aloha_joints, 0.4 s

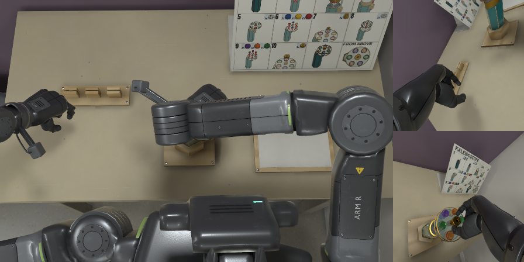R joints 129 -10 -96 101 -87 99 -48, 352 112 229, 0 0 -100, 90 -44 0, 15, tips 13 26 125, 18 69 126, 6 44 70, -10 41 62, -21 41 56. L joints 109 121 -97 126 100 -63 -24, 278 453 128, 0 1 -100, -90 44 1, 13, tips 15 -27 125, 15 -67 125, 7 -44 74, -10 -40 66, -21 -39 60. Torso joints 229. Base. Camera 39 51 1091, 30 7 -95, 25 -97 1
[1.903, 2.115, -1.694, 2.198, 1.753, -1.104, -0.417, 0.13, 0.015, -0.027, 0.125, 0.015, -0.067, 0.125, 0.007, -0.044, 0.074, -0.010, -0.040, 0.066, -0.021, -0.039, 0.060, 2.248, -0.174, -1.672, 1.754, -1.515, 1.732, -0.832, 0.16, 0.013, 0.026, 0.125, 0.018, 0.069, 0.126, 0.006, 0.044, 0.070, -0.010, 0.041, 0.062, -0.021, 0.041, 0.056, 0.229, 0.000, 0.000, 0.000]

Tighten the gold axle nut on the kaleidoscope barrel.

[1.903, 2.115, -1.694, 2.198, 1.753, -1.104, -0.417, 0.13, 0.015, -0.027, 0.125, 0.015, -0.066, 0.125, 0.007, -0.044, 0.074, -0.010, -0.040, 0.066, -0.021, -0.039, 0.060, 2.247, -0.175, -1.672, 1.754, -1.516, 1.731, -0.831, 0.00, 0.003, 0.039, 0.124, 0.028, 0.056, 0.125, 0.006, 0.044, 0.069, -0.010, 0.041, 0.062, -0.021, 0.041, 0.055, 0.229, 0.000, 0.000, 0.000]
